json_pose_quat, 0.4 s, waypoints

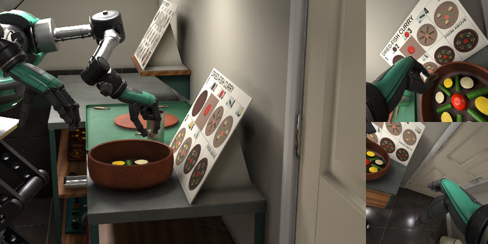R 340 -400 247, 1 0 -100, 100 0 1, 96, tips 15 -12 123, 21 106 124, 4 106 125, -13 107 122, -28 104 102. L 505 -46 130, 17 13 -98, -95 -23 -20, 6, tips 16 -32 125, 16 -62 126, 7 -45 62, -10 -43 56, -22 -42 51. Base. Camera 736 -1566 582, -9 96 -27, 100 9 0
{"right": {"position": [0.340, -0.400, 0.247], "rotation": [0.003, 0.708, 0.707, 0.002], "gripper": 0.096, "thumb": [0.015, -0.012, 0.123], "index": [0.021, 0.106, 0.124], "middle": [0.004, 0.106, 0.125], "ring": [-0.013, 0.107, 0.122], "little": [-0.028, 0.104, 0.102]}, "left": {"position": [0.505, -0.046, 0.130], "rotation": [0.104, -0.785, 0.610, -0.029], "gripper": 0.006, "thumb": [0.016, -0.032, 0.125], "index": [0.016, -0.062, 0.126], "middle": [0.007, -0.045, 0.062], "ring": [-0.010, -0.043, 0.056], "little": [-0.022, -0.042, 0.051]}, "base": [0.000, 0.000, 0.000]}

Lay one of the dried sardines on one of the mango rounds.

{"right": {"rotation": [0.003, 0.707, 0.707, 0.003]}, "left": {"position": [0.505, -0.069, 0.105], "rotation": [0.108, -0.789, 0.604, -0.035], "gripper": 0.000, "thumb": [0.017, -0.042, 0.121], "index": [0.017, -0.053, 0.123], "ring": [-0.011, -0.043, 0.056], "little": [-0.021, -0.041, 0.052]}}
